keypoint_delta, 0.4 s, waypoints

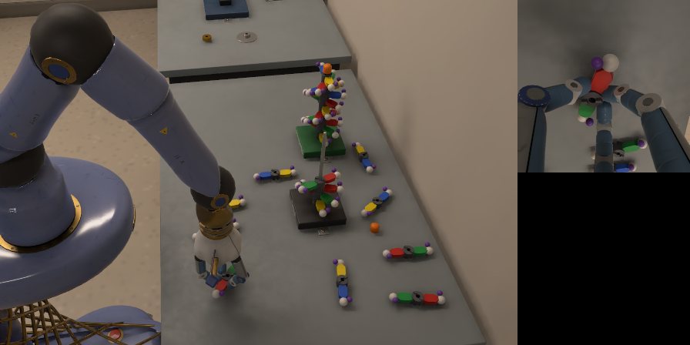R -78 860 601, 0 100 0, -84 0 54, 15, tips 0 -24 147, 4 4 146, -15 9 145. Base. Camera 1675, 0 69 72, 100 0 0

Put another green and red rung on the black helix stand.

R501516499488499508513500492t500504498i499496499m500499500 B500500500
